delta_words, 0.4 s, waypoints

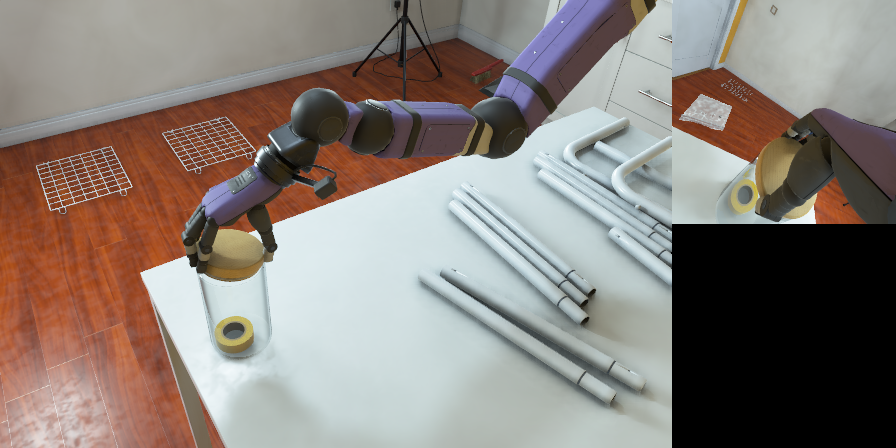R -147 554 598, -14 98 -12, -91 -18 -38, 84, tips 15 -7 122, 21 89 123, 4 95 123, -13 96 119, -28 88 105. Camera 1529, 0 63 77, 100 0 0

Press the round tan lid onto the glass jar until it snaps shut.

R down 8 tipaway 2 tipright 5 close 15t500548495i499482501m501479499r503489501l500499500
